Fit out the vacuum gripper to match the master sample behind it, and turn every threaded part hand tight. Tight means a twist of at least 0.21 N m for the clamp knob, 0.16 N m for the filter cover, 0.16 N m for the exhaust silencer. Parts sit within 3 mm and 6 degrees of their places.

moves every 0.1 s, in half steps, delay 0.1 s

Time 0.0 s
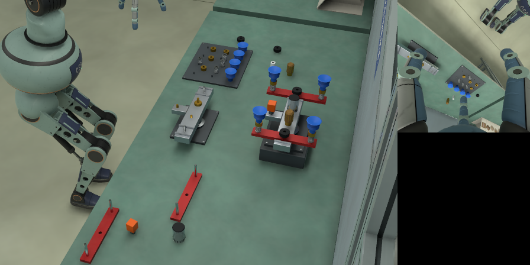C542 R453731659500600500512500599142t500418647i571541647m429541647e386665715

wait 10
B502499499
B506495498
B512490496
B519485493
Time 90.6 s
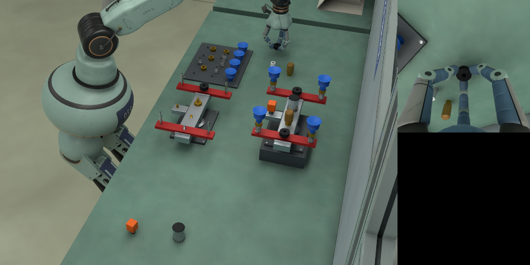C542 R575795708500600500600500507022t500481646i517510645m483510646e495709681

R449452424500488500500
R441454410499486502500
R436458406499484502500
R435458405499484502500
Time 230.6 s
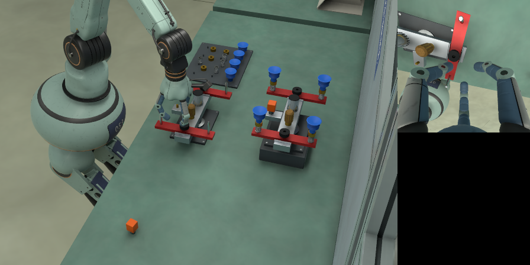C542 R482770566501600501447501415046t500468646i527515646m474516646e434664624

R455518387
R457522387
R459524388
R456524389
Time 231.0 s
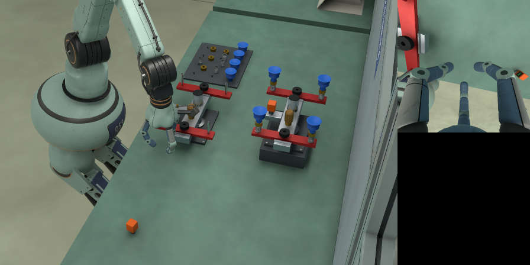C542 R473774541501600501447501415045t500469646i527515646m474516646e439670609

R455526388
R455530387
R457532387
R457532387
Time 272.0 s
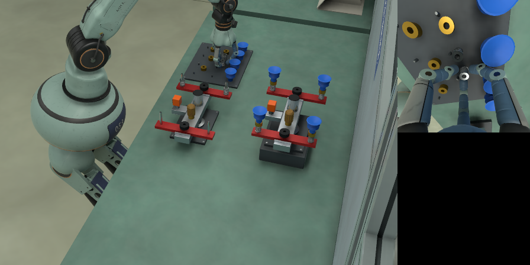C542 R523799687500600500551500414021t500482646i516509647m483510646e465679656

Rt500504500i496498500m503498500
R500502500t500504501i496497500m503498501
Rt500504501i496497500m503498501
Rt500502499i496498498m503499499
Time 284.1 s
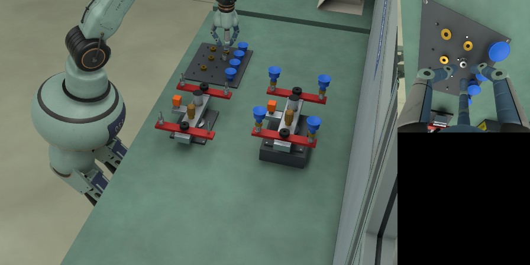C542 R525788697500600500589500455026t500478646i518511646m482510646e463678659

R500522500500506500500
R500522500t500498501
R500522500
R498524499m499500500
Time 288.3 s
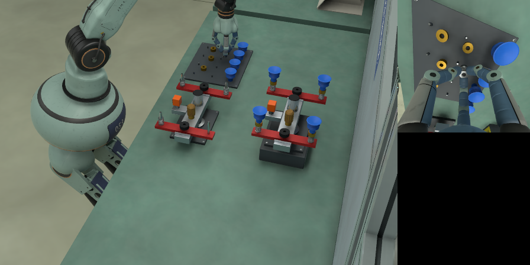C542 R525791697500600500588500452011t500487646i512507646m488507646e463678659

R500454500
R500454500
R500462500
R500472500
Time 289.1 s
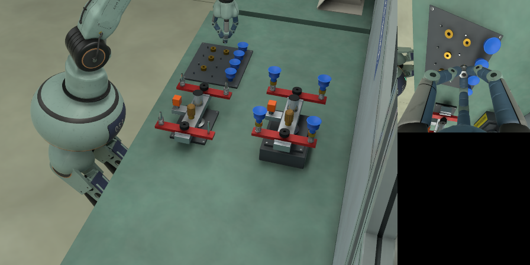C542 R525777697500600500588500452011t500487646i512507646m488507646e459675657

hold
R505496496500498500500
R511492492503494499500
R524496485505490498500
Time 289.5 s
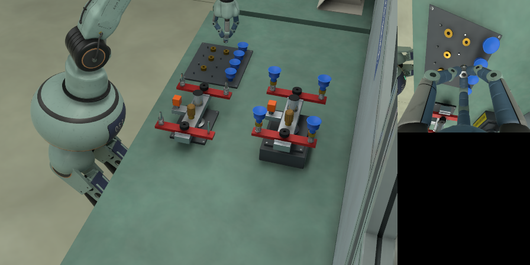C542 R526776696500600501589500454011t500487646i512507646m488507646e459675656

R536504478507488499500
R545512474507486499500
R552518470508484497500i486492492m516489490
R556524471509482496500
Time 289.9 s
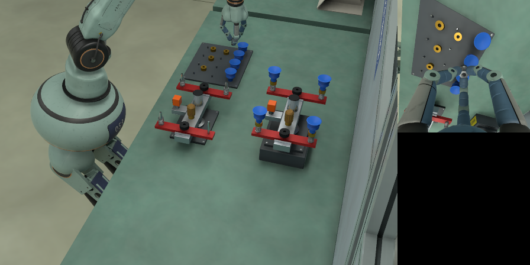C542 R534778692501600506593502462011t500487646i512507646m488507646e462677655

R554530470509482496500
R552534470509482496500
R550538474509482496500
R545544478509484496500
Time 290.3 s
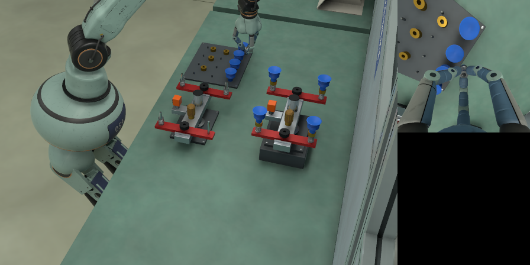C542 R548786685502599514597502477011t500487646i512507646m487507646e473685652

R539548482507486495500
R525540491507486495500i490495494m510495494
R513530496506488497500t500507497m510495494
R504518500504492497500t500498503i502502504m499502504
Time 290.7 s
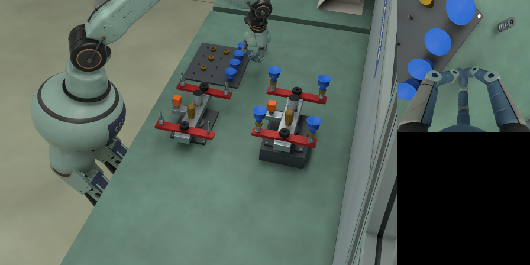C542 R554794683502598520599500488000t500493643i506503643m494503643e479691651

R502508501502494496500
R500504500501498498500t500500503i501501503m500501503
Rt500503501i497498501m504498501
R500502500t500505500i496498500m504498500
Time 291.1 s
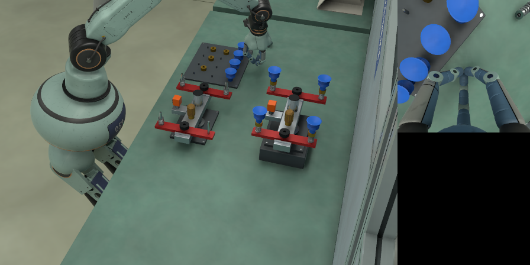C542 R554796683503598521600499490002t500491647i508505647m493504647e479691651

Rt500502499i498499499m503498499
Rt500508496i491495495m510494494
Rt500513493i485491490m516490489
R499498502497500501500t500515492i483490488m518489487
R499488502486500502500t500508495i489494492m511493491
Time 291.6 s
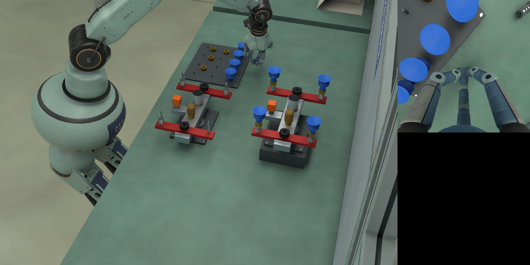C542 R554796683503598520599499490000t500494647i506504647m495504647e479691651

R501476503475500505500t500497499i501500498m499500497
R501460503473500504500t500489500i509505500m491505499
R501452503476500503500t500489500m490505500
R501462503i508505501m492505501
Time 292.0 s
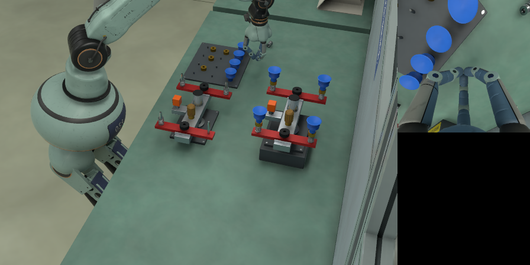C542 R554788683500600502600500490011t500485646i512506646m489506646e478691656

R499478502
R500490500
hold
R500500500
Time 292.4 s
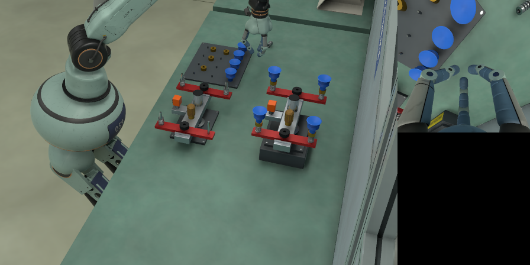C542 R554785683500600501600500490020t500482646i516509646m485509646e477690656

hold
B500501500
B498505500
B496513500
B493521501
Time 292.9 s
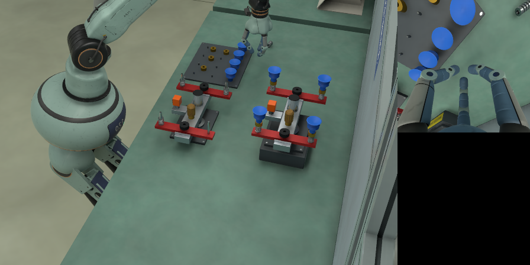C542 R554785685500600501600500490020t500482646i516509646m484509646e477690659

B492526501
B491527500
B492524500
B494518501
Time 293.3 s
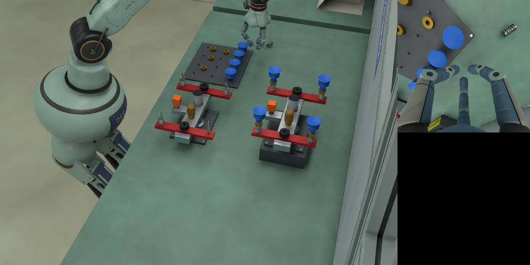C542 R554785697500600500600500490020t500482646i516509646m484509646e477690668

B497509501
hold
R500498496500500500500
hold
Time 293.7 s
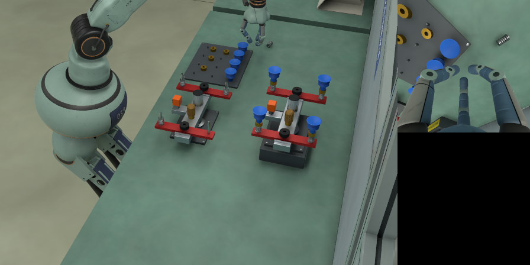C542 R554785701500600500600500490020t500482646i516509646m484509646e477690674

hold
hold
hold
R502500501t500498500i501501500m498501500
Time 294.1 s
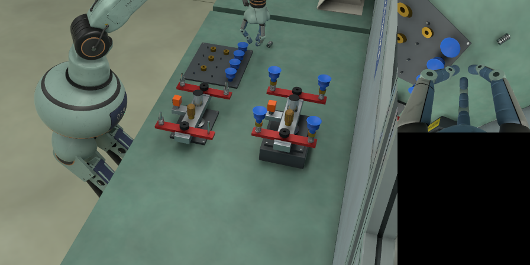C542 R554785700500600500600500490020t500482646i516509646m484509646e477690673

R507502508506498497500t500493500i506503500m494503500
R511504513513498493500
R516506513519498490500
R515506515523496487500i502501500
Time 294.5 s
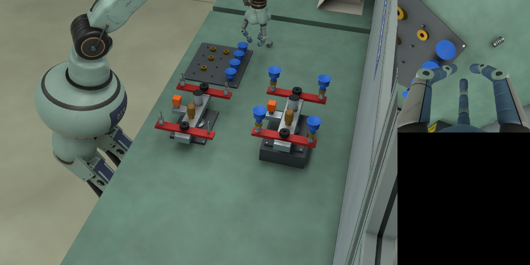C542 R556785703504600509600496492032t500475646i521512646m479512646e477690672

R515506515528494485500
R515508515530494482500
R514508512531496480500
R514508512533496481500
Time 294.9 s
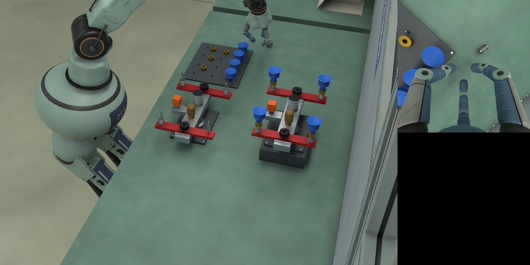C542 R560787707516594530599485494033t500475646i522512646m479512647e475687668

R516508513533494479500
R515510515533494479500
R513510514531496480500
R514510512528496481500
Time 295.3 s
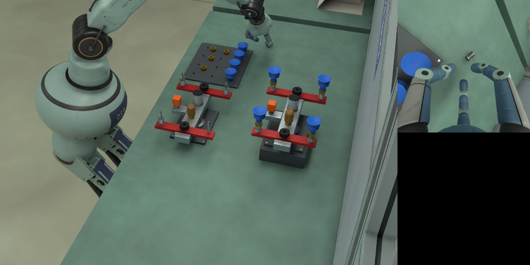C542 R563788711527580553596472492033t500475646i522512646m479512647e476688663

R513510514525496482500
R513512514522498484500
R509510509517498489500
R503508506511498492500
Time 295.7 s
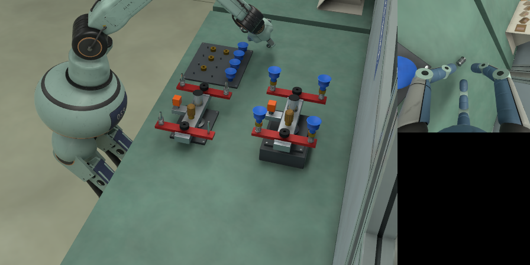C542 R566790714534568565593464489033t500475646i522512646m479512647e480691662

hold
R502500501503500499500
hold
hold
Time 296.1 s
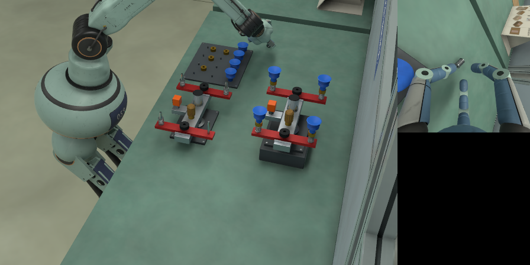C542 R566791714535565567592463488033t500475646i522512646m479512647e480692662

hold
R503510508
R508518515
R510522519498500499500
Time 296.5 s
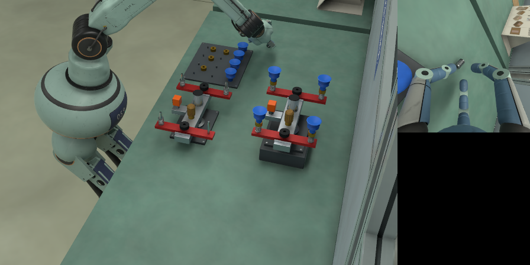C542 R567792716535565567592463488033t500475646i522512646m479512647e481692662

R510524519
R510526519
R510524519
R510520516500502500500
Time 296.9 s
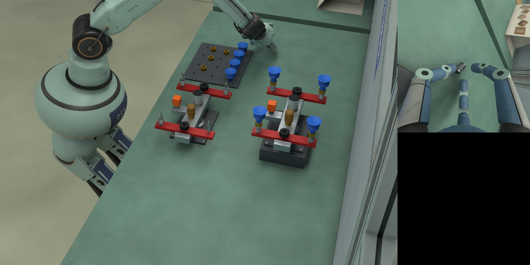C542 R569797720535566567592462489033t500475646i522512646m479512647e484697664

R507516513
R503512506
hold
hold
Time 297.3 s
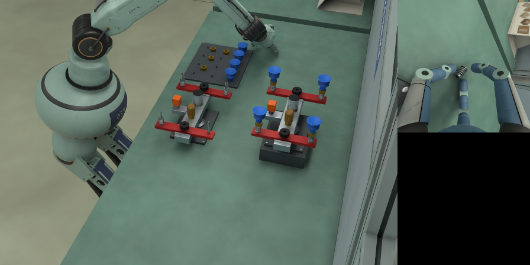C542 R570800722536566566592462488033t500476646i522512646m479512647e486700666

R500504500t500504501i496498500m504498500
hold
R500504500t500504501i496498500m504498500
R502504501t500505500i496498500m504498500
Rt500505500i496498500m504498500
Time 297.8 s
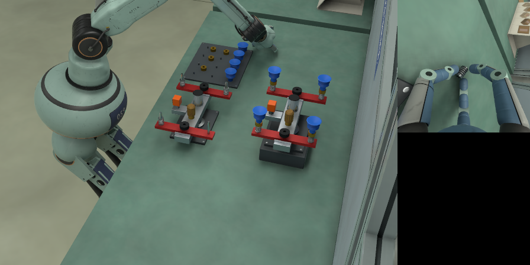C542 R570801722536566566592462488022t500482646i517510646m483510647e486700666

Rt500504500i496498500m504498500
R500502500t500499500i496498500m500499500
R500502500i496498500
Ri496497500
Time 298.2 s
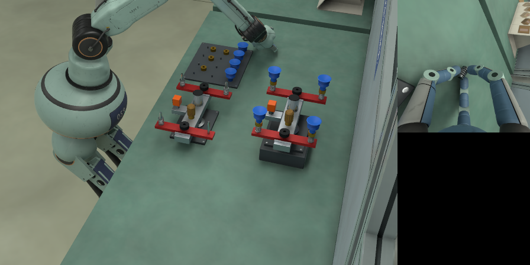C542 R570801722536566566592462488017t500484646i514508647m484510647e486700666

Ri496497500
R500502500i496497500
Ri495498500
Rt500501500i497499499m503497499
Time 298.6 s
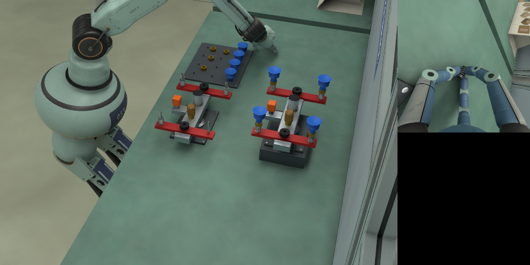C542 R570801722536566566592462488015t500483646i510505647m484510647e486700666

Rt500505498i492496495m508495496
Ri493496495
Ri492496495
R500498500t500506498i491495495m507495497
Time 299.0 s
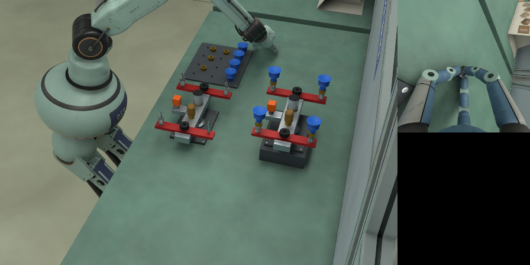C542 R570801722536565567592462488012t500484646i509505647m486509646e486700666

R500492500t500506497i491495495m508494496
R500486500t500507497i491495495m509493495
R500480500t500508496i494496496m510492494
R500474500i495497497
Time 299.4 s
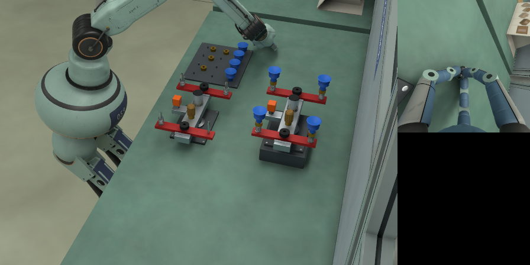C542 R571798722536566566592462488009t500485646i505503644m486509646e485699666

R500470500
R500472500
R500478500
R500486500m509491494
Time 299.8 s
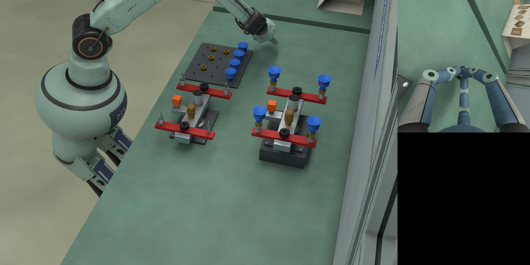C542 R570793722536566566592462488009t500485646i505503644m486509646e483696666

R500490500
Ri496498498
hold
hold
R501502503494498499500i497498498m508490495
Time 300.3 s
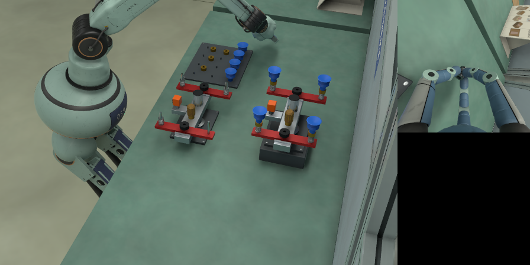C542 R570791722536566566592462488009t500485646i505503645m486509646e482695665

R500504504484496496500
R497504505478494495500
R497502505471494496500
R499502506464492495500
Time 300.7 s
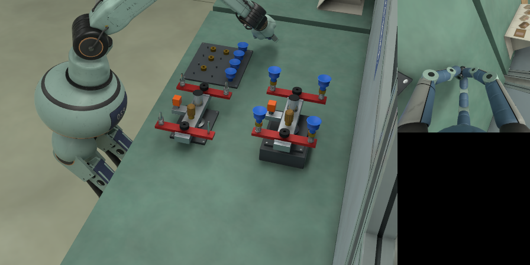C542 R570792723535573559591459496009t500485646i505503644m486508646e481693668

R499504506463490494500t499510495i496497498m511489493
R498502508460488495500t499512494i495496497m512488492
R498502508454486497500t499513493i493495496m514487490
R500504509452484497500t499513493i494496496
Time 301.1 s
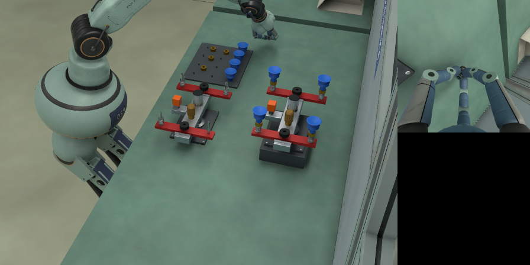C542 R570793724535586538588457517008t500485646i505502644m486508646e479693675

R501506507451484499500t499513493
R499506506448484500500t499512494i495496497
R499504506447484502500
R499504506449484503500
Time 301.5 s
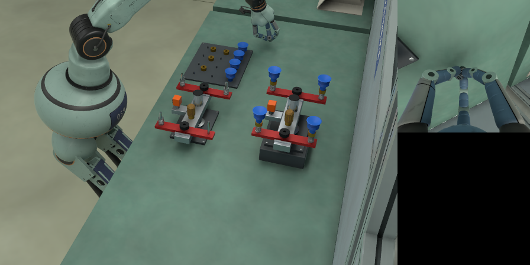C542 R570795724533594509584466543008t500485645i504502644m486508646e480697684

R499506506450484505500t499512493i496497497m513486490
R499506506452484509500
R498506508455484508500
R496508507459486510500t499513494i497497499
